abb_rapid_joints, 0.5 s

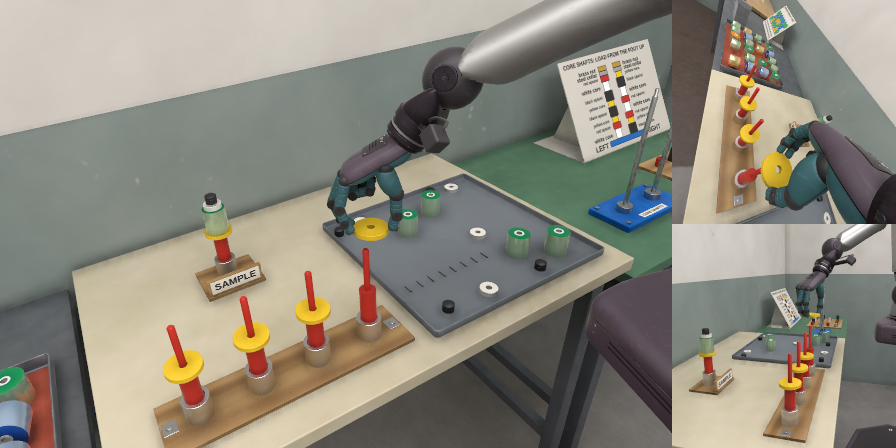R joints -53 14 5 104 18 26 -28, 295 447 233, 1 1 -100, 30 95 1, 48, tips 15 9 125, 24 72 125, 6 73 125, -10 41 61, -22 41 54. Torso joints 630. Base. Camera -308 597 628, 83 -14 -53, -21 -97 -7
MoveAbsJ [-52.8,14.1,5.1,104.1,17.6,26.3,-28.4], vmax, fine, tool0;
g_MoveTo 48.2;
Set_thumb [14.8,9.0,124.7];
Set_index [24.2,71.7,125.4];
Set_middle [6.3,72.6,125.0];
Set_ring [-10.2,41.0,60.6];
Set_little [-21.6,40.7,54.4];
Set_torso [630.2];
Set_base [0.0,0.0,0.0];

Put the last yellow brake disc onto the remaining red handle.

MoveAbsJ [-52.5,15.5,6.0,105.1,18.4,23.8,-29.5], vmax, fine, tool0;
g_MoveTo 33.3;
Set_thumb [15.4,14.9,124.7];
Set_index [23.7,68.1,124.8];
Set_middle [6.2,70.9,124.5];
Set_ring [-10.4,41.2,60.7];
Set_little [-21.2,40.6,54.1];
